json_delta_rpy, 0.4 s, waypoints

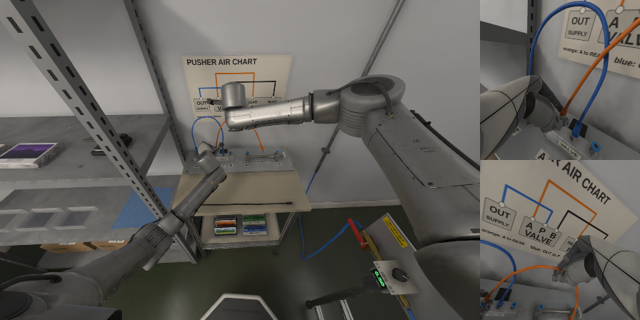R 794 52 293, 27 4 -96, 94 -23 26, 0, tips 18 45 135, 19 56 136, 7 48 68, -11 47 60. L 803 177 95, 66 -33 -67, -57 -81 -16, 2, tips 16 -38 135, 17 -65 136, 7 -47 81, -11 -43 71. Base. Head 3 44. Camera 139 5 669, 71 4 -70, 5 -100 0

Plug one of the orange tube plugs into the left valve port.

{"right": {"position": {"x": 0.1, "y": 0.1, "z": 0.0}, "thumb": {"thumb_x": 1.8, "thumb_y": 14.7, "thumb_z": -5.2}, "index": {"index_x": 1.5, "index_y": -15.5, "index_z": -6.1}, "middle": {"middle_x": 0.0, "middle_y": -0.2, "middle_z": -0.2}, "ring": {"ring_x": 0.0, "ring_y": 0.1, "ring_z": 0.0}}, "left": {"position": {"x": 0.0, "y": -0.2, "z": 0.1}, "grip": 0.00, "thumb": {"thumb_x": 1.1, "thumb_y": -12.0, "thumb_z": -4.4}, "index": {"index_x": 1.9, "index_y": 11.3, "index_z": -4.3}, "middle": {"middle_x": 0.0, "middle_y": -0.2, "middle_z": -5.2}, "ring": {"ring_x": 0.0, "ring_y": -0.1, "ring_z": -4.8}}, "base": {"forward": 0.1, "left": 0.0, "turn_left": 0.0}}
